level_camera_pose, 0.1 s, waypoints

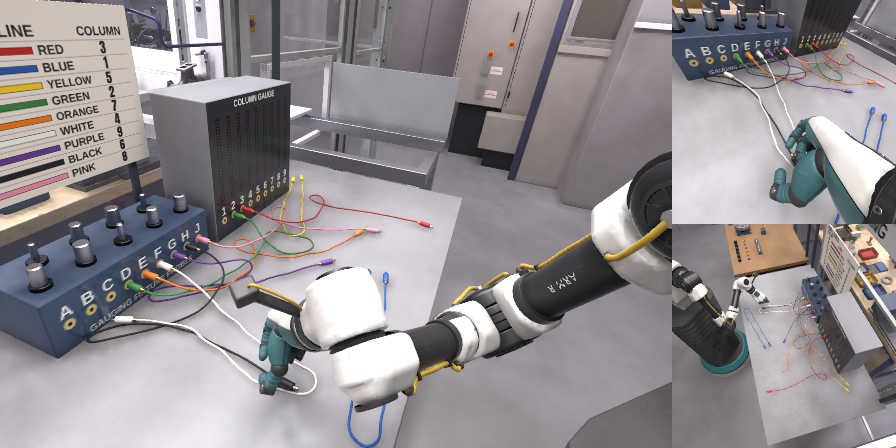R -72 452 367, -35 92 -19, -19 13 97, 19, tips 17 23 107, 16 72 109, 6 43 74, -10 40 66, -21 39 59. Base. Camera 515, 4 48 87, 100 -8 0
R482613342465592481481513597019t500500500i500500500m500500500r500500500l500500500 B500500500

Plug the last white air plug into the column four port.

R480618343465592481481513597045t499481515i499518516 B500501500
